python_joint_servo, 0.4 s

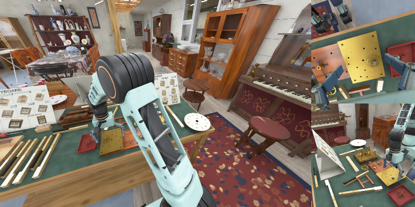R joints -23 30 3 99 -1 52 29, 482 214 50, -1 0 -100, 5 100 0, 138. Torso joints 230. Base. Camera 2 103 603, 76 -30 -58, -37 -93 0
arm.servo_j([-0.398, 0.517, 0.052, 1.728, -0.025, 0.906, 0.512])
arm.gripper.move(0.138)
torso.move(0.230)
base.move(0.000, 0.000, 0.000)

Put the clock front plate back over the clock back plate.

arm.servo_j([-0.407, 0.530, 0.048, 1.744, -0.033, 0.871, 0.522])
